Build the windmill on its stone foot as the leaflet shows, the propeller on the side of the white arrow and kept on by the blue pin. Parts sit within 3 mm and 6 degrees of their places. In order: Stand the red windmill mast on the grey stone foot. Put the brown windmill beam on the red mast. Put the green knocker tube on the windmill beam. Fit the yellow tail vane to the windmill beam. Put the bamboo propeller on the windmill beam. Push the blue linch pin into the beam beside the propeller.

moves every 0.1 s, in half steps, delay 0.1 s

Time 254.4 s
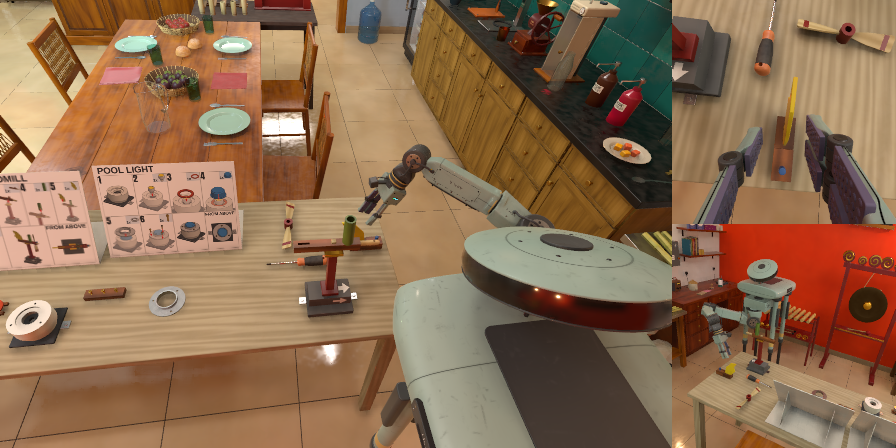C547 R537714460456589493481498598042e635674410

R500516504496508500500
hold
R500500500
hold
R493510501502500501480
R484532500
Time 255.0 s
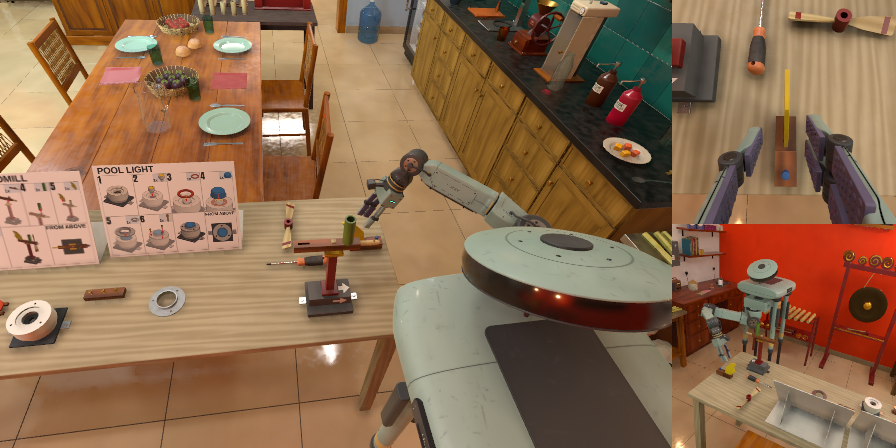C547 R537716461455589493485500599042e635675411

R477550501
R473556504
R474554502
R477550497
R482540495
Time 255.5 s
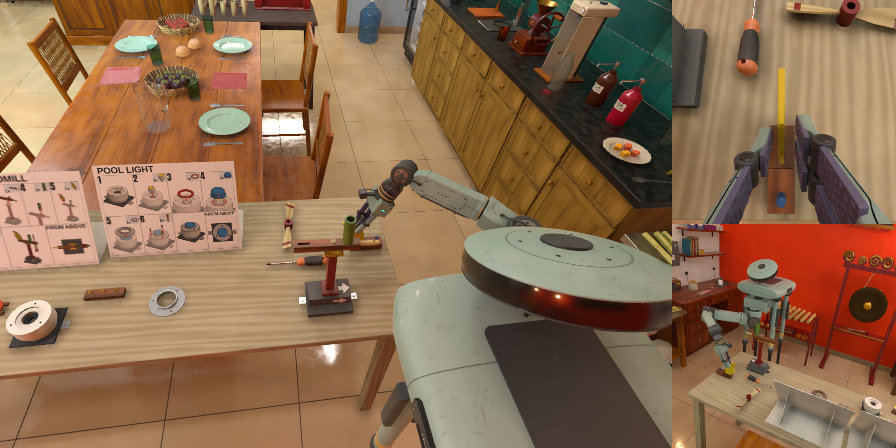C547 R531729462455589493485500599022e632681415

R493520496
hold
R500498500
hold
R500498500500500500493
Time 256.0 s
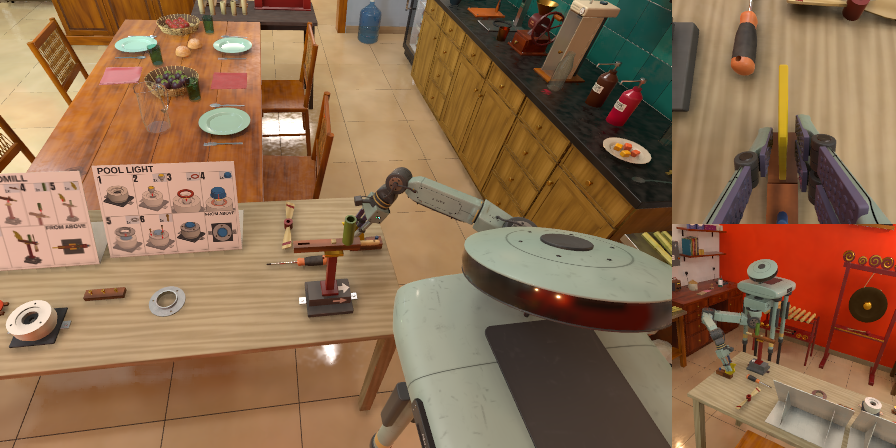C547 R529733461455589493485500599022e632682415

R501498498
R502498496500502500478
R501500498
hold
hold
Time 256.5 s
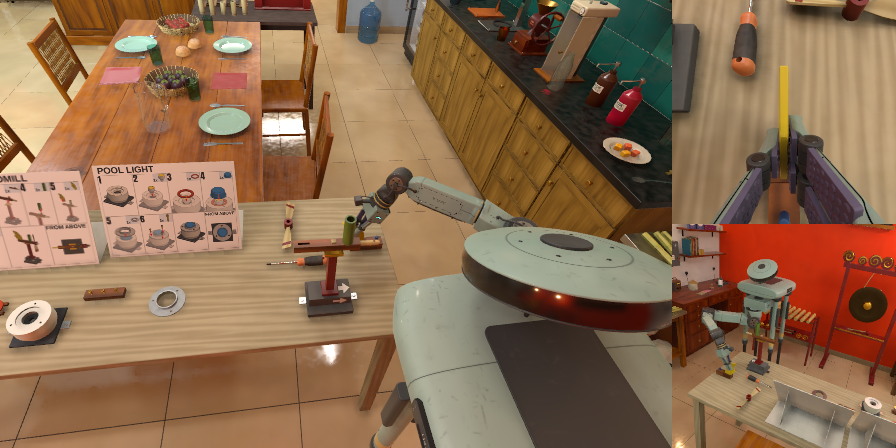C547 R529733461455589494486500599006e632682415

hold
hold
R500492500
R501480498
R501468498
